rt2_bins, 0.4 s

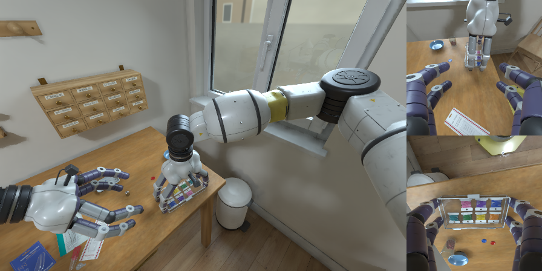R 606 3 26, 8 4 -100, -46 89 0, 185, tips 29 -107 236, 29 104 236, -29 104 236, -29 -106 235. L 522 197 146, 34 -71 -61, -90 -43 0, 136, tips 29 81 235, 29 -80 235, -29 -80 235, -29 81 235. Camera 158 -15 647, 80 -13 -59, -17 -99 0

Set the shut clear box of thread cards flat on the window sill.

0 125 127 139 128 128 126 42 128 136 129 128 118 128 128 118 128 128 139 128 128 128 128 128 128 128 83 128 128 128 128 128 128 128 128 128 128 128 128
